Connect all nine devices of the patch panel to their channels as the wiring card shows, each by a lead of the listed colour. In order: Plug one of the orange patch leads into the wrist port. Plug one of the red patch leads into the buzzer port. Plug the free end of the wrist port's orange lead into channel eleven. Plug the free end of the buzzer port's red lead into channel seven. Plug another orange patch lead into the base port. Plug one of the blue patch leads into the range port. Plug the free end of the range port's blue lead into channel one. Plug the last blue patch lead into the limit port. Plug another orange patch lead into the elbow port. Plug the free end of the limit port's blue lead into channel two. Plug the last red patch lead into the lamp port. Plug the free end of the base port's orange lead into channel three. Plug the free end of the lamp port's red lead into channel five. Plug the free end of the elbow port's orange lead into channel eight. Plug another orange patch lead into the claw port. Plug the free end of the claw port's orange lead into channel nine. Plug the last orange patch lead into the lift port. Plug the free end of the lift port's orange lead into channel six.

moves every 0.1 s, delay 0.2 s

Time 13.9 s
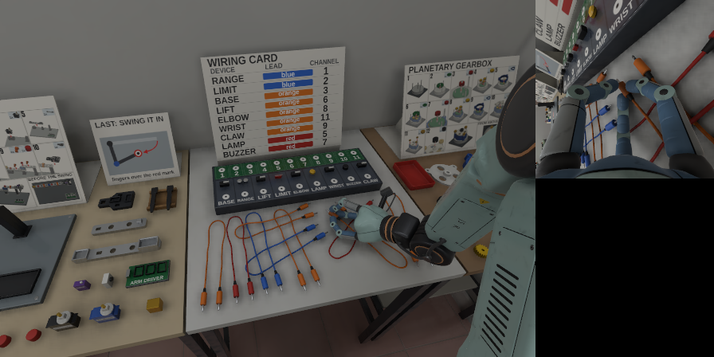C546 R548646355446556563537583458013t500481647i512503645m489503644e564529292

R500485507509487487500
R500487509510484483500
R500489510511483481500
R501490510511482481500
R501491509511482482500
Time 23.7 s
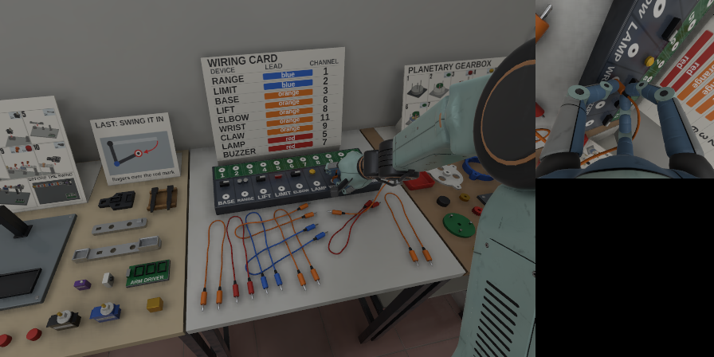C546 R551636384477577560482436575009t500482646i508505642m493505642e553524287

R499502501t500504500
R499499500
R500499501
hold
hold
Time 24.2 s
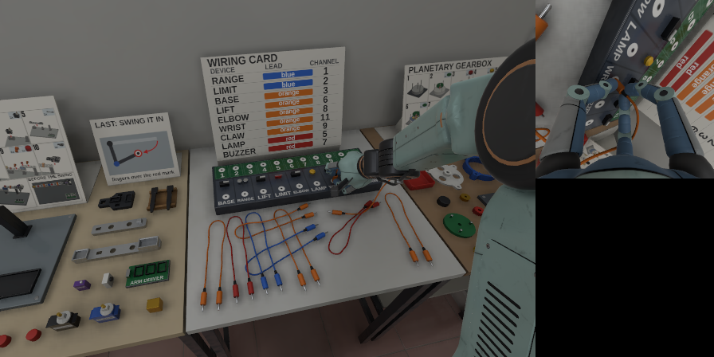C546 R551635383477577560482436575009t500480648i508504642m492504642e553524286

Rt500500499i505504503m495504503
Ri513509506m486509506
Rt500500498i515511506m484510506
Ri511507503
R500499500t500499499i502501500
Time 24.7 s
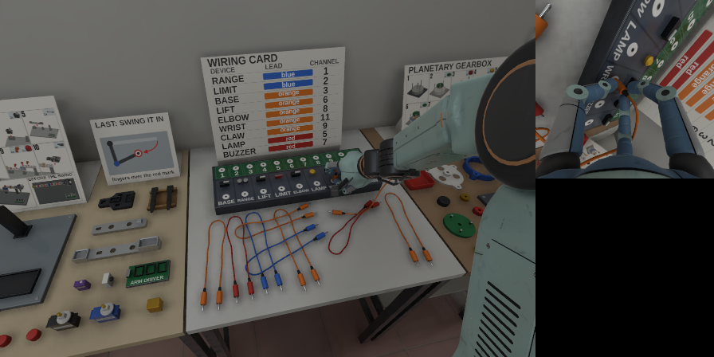C546 R551635384477577560482436575020t500479647i514508646m486508646e553524286

R500494498i498498499m498502500
R501489496i497498499
R504483492500499499500m501500499
R505481489500498498500t500501501m502499500
R507483488500494496500m503498499
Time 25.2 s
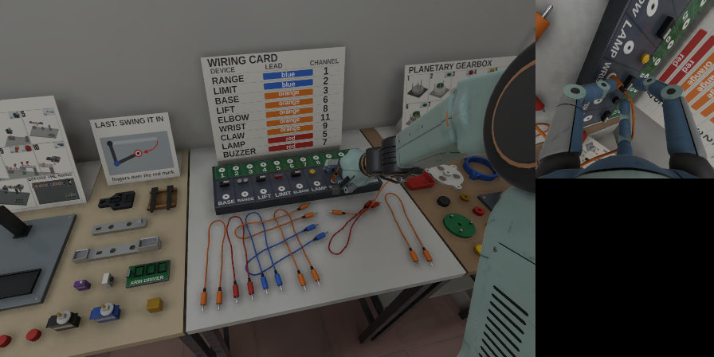C546 R551632382477576560482436575031t500478646i519511647m477513648e553522284

R510488488499489493500m504498500
R511495490499483490500m503498499
R512501493500479487500
R512504494499477486500
R512504493499476486500
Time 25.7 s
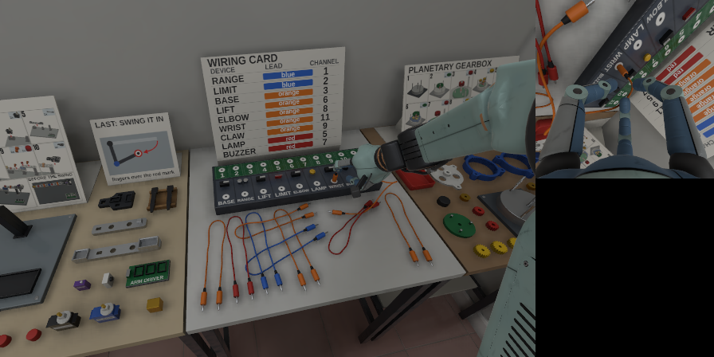C546 R556625376475580555459440568027t500479647i519511647m481511647e553518277

R511503493499476487500
R511503493498476487500
R511503494498477487500
R511504494497477487500
R511504494497477487500
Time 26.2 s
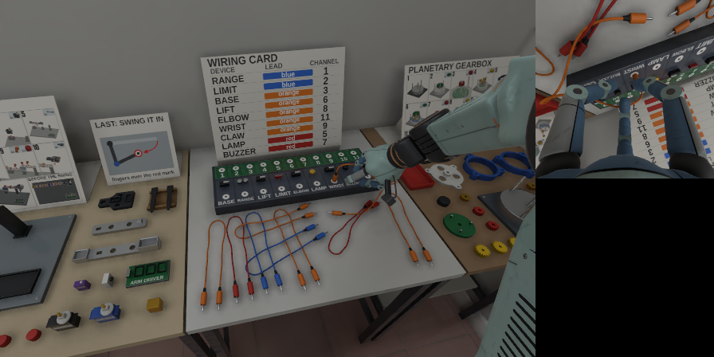C546 R562627372474587541419457541026t500479647i519511647m482511647e556520279

R511503494497476488500
R510503494496476488500
R510503494495477488500
R510503494495477488500
R510503495494477488500
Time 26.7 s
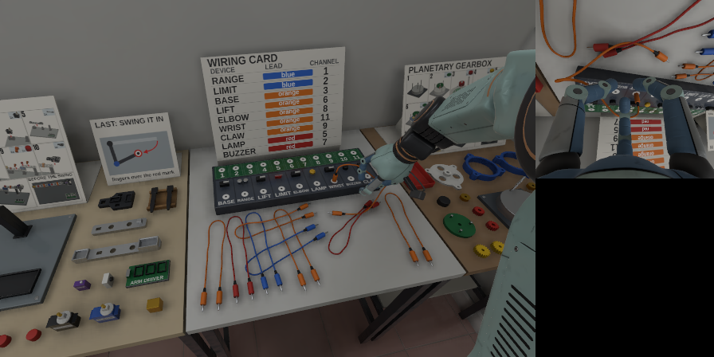C546 R569629368481595525402480501026t500479647i519511647m482511647e557522282

R509503495493476488500
R509504494493477489500
R509507494494479490500
R507510496494482491500
R504513498496488494500
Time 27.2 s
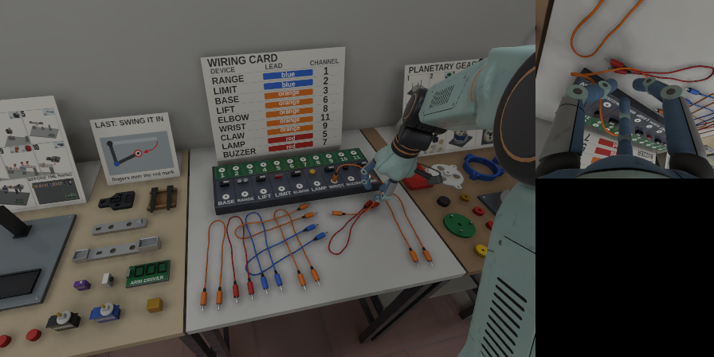C546 R574631364494600507409498459026t500479647i519511647m482511647e557524286

R502515498498494497500
R501510499499498499500
hold
R500500500
hold
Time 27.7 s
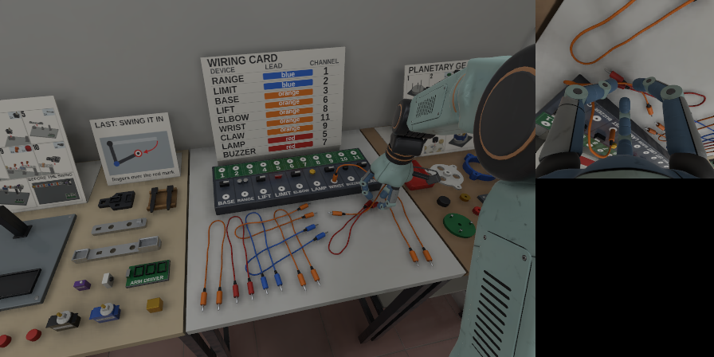C546 R576637363501600501416502445026t500479647i519511647m482511647e557527291

hold
R505507506502504495500t500501500i499499500
R509514511505507490500t500505498i495497498m505497498
R510517513506508489500t500501500i499500500m501500500
R510515512506507490500t500504498i495497498m505497498
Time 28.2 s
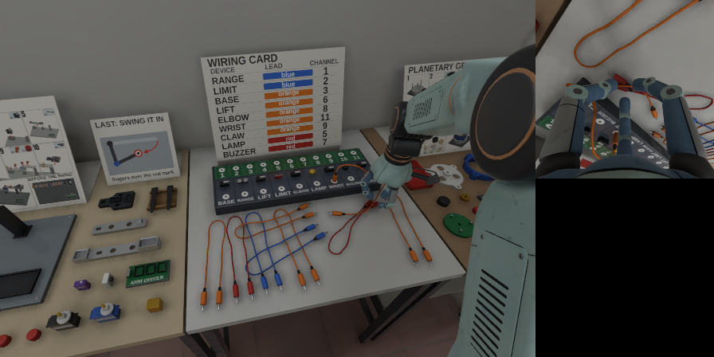C546 R578639365506600503414507449026t500480647i518511647m482511646e557528291

R506514508504504493500t500498501i501501501m498501501
R501513503t500499501i501500501m499500501
R500509500t500498501
R500507499
R500506499
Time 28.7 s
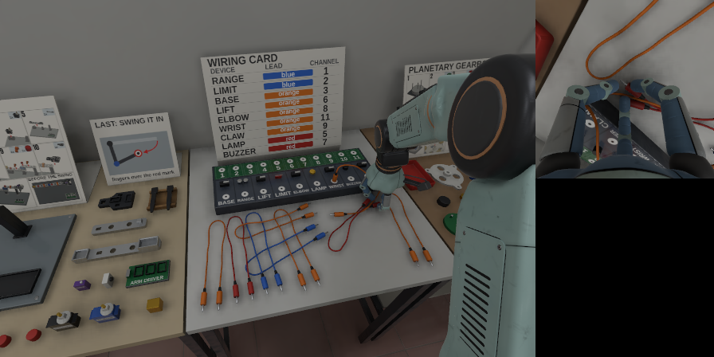C546 R581647369519598509412521457021t500481647i516509646m484509646e556531296

R500505500m499503502
Rm498505502
Ri500502501
R500505500500500500500m498506502
Rm497507502
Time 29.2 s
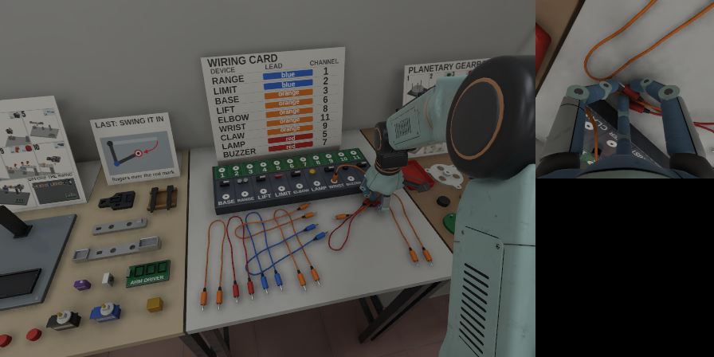C546 R581648369519598509412521457020t500481647i516508646m485506646e556531296

hold
Ri501503502m497507502
hold
Rm497507502
Ri501504502
